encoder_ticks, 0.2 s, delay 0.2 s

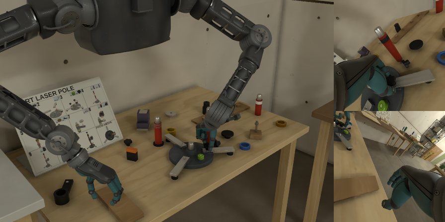R joints -20 82 -35 121 30 -14 22, 299 -308 122, 0 0 -100, 75 67 0, 48, tips 15 15 124, 21 78 126, 4 78 125, -12 79 121. L joints 48 45 -106 105 75 -80 -130, 203 220 50, 0 0 -100, 96 -28 0, 20, tips 14 -22 124, 15 -69 125, 7 -45 70, -10 -42 62. Torso joints 449. Base. Camera 1099 -698 805, -71 56 -42, 63 78 -2
1821,2983,1646,3426,2387,1883,2293,48,15,15,124,21,78,126,4,78,125,-12,79,121,2593,2557,839,3238,2905,1141,567,20,14,-22,124,15,-69,125,7,-45,70,-10,-42,62,449,0,0,2048

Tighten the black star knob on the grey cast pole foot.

1821,2983,1646,3426,2386,1884,2294,48,15,15,124,21,78,126,4,78,125,-12,78,121,2593,2557,839,3238,2905,1141,568,2,12,-37,121,18,-55,122,7,-45,69,-10,-42,62,449,0,0,2048
